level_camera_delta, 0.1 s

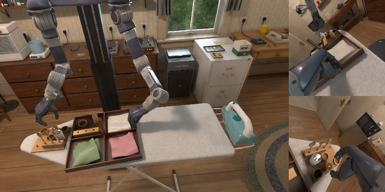R -534 666 628, 1 100 1, -78 1 -62, 44, tips 15 17 124, 24 76 125, 7 77 125, -10 40 66, -22 40 59. L -87 743 672, -14 99 -1, 99 14 8, 1, tips 16 -40 124, 21 -55 126, 3 -55 125, -12 -54 122, -28 -51 108. Base. Camera 1649, -3 64 77, 100 5 0

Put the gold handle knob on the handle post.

R495521500499498501499t500500500m500500500r500500500l500500500 L500500500500500500499t502479491i499514495m500504498r500502499l500500500 B500500500
